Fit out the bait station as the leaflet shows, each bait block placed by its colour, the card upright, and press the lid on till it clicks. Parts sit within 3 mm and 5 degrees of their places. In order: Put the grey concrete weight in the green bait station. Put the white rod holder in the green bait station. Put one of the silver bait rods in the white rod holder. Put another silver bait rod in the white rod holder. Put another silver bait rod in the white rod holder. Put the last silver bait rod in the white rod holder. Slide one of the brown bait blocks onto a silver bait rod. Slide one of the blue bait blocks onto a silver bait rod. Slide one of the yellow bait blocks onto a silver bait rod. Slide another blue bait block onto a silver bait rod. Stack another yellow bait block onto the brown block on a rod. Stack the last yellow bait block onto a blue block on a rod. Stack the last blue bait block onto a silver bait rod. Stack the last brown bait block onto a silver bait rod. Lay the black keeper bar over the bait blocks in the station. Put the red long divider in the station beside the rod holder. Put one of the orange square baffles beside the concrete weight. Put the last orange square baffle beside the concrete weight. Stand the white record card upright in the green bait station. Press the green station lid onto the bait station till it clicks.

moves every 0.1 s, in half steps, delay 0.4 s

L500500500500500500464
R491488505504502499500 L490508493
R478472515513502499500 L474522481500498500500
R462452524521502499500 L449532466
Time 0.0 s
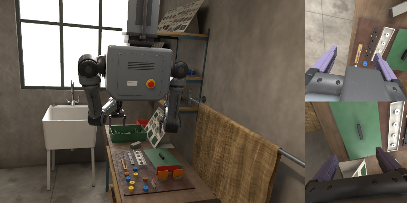C514 R542673674500600501403500475094e540623583 L446667666500600499596500527094e427618577

R446434536530504502500 L428536452500496500500
R439424546535502505500 L417536443500494500500
R437420547537500507500 L413534442500494500500
R440416550535500508500 L413534442500492500500
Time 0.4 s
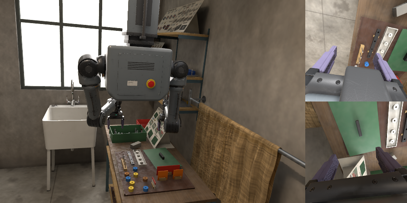C514 R537667677501599510403503476094e541623582 L440671662500600499596500528086e425620572

R443414550535500511500 L416538442500492500500
R447412549536498513500 L416538442500492500500
R450410546536498513500 L416536442499492501500
R452406548536498513500 L416536442500492503500
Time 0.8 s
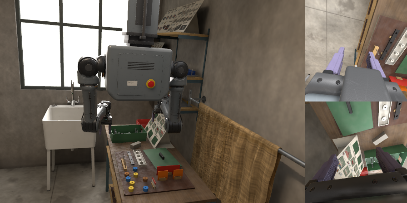C514 R524649688496593536402505478094e543623583 L421678649501600499595500533058e422623558

R456404549538496511500 L417536440501492501500
R460402545536496510500 L416538439500490500500
R466396543535498511500 L417540443500490500500
R470392539538498511500 L416538448500492500500
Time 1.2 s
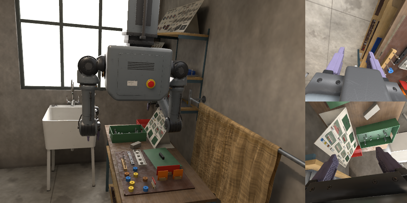C514 R513632697489581557402502478094e543623586 L404686638501600499593500538058e422623550

R472394534538498511500 L416538445499492501500
R476392530536498510500 L419538442499492501500
R478390526536498510500 L417540440500494500500
R482390519539500510500 L419542442500494500500
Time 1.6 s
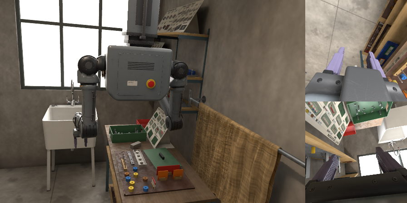C514 R504606709481558579403500476094e546622595 L383695624501600499590499544058e423623544

R484388515539502510500 L417542443500494503500
R488384511538502508500 L431538455500496503500
R493382507538502508500e494486541 L453534470500498500500
R500384503538504508500 L475526485
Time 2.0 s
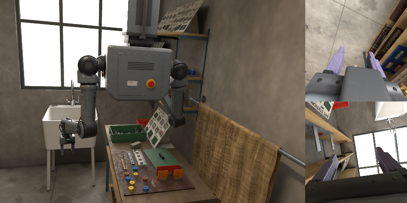C514 R499581714477532592403500476094e552619605 L365704611501600499587499549058e420623544

R504384499538504506500
R510382493538506506500
R515386486538508508500
R518388481538510508500
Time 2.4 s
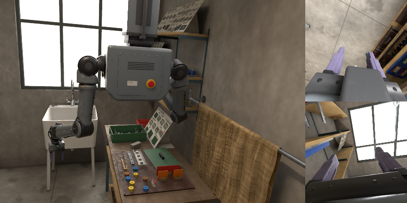C514 R498555716478503597403500478094e553616615 L353712604501600499586500551058e414623546

R522386477539512507500
R526388473539512507500 L500500500
R531392466538514508500
R534396457538516508500
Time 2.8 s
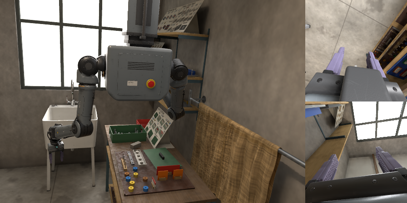C514 R501529713484474595401501484094e548613622 L353712604501600499586500551058e414623546

R537398452538518508500
R541404448536520510500e478478532
R543410443535520511500
R546414438535522511500
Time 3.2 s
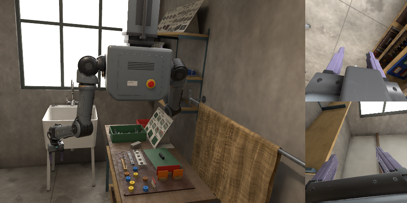C514 R508505706496447584400499494094e543609629 L353712604501600499586500551058e414623546

R549420430535526511500
R552426427535526514500
R553432428533526515500
R549446438526524514500
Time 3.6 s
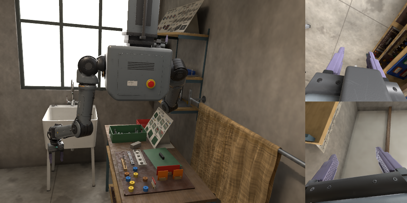C514 R517484693513426566401491509094e537604636 L353712604501600499586500551058e414623546

R539460450521520511500
R522478468512512508500
R510492488506506503500
R501498499501502501500
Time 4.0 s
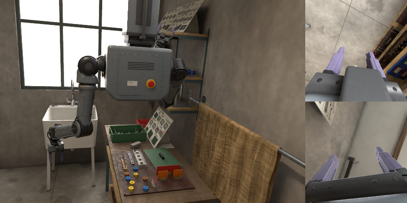C514 R529469677532415543406477524094e532598642 L353712604501600499586500551058e414623546

hold
hold
B505500500
B518500500
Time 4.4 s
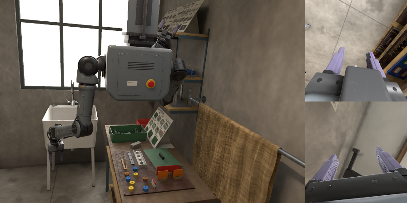C514 R532466673537414536408472528094e530597643 L353712604501600499586500551058e414623546

B534500500
B544500500
B544500500
B535500500
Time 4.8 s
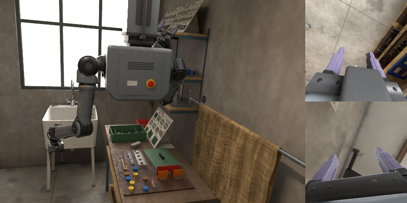C514 R531466676537414536408472528094e529596646 L353712606501600499586500551058e413623548

B519500500
B505500498
B498500492
B498500484
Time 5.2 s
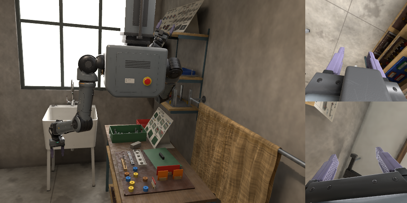C514 R526466694537414536408472528094e524596664 L347712625501600499586500551058e408623566

R500500500 B499500475
B500500467
B501500460
B501500453
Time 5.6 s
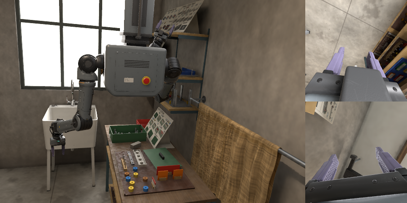C514 R529466693538414535409472530094e526596664 L348712628501600499587500549058e408623569

B500500447
B500500441
B500500435
B500500431
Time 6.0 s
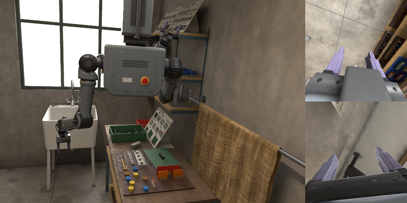C514 R542466686542414530413472541094e536597657 L356712644500600499593500538058e407623577

B500500427
B500500424
B500500421
B500500419
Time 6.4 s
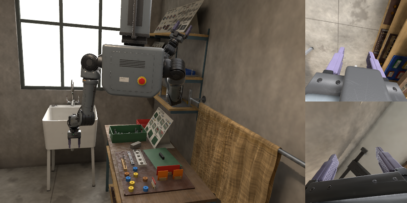C514 R563466671547414522423472557094e551597644 L371712666500600499598500519058e409623591

B500500418
B500500419
B500500420
B500500421
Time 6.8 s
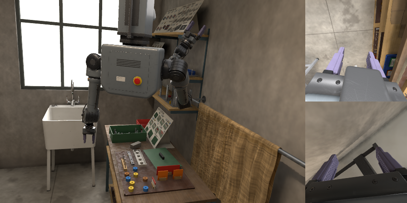C514 R583466648551414510439472574094e565597624 L395712689500600499600500495058e414623607

B500500424
B500500428
B500500432
B500500436
